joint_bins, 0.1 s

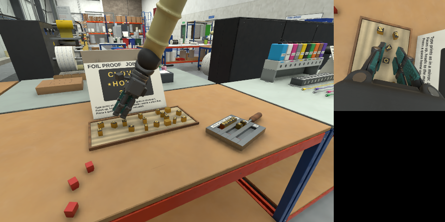R joints 127 9 9 101 50 -25 60, 790 -94 936, 18 52 -84, 95 -32 0, 30. Torso joints 706. Base. Camera 225 105 1210, 72 -55 -43, -61 -80 0

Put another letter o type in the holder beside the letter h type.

127 128 128 127 128 128 127 69 128 128 128 128
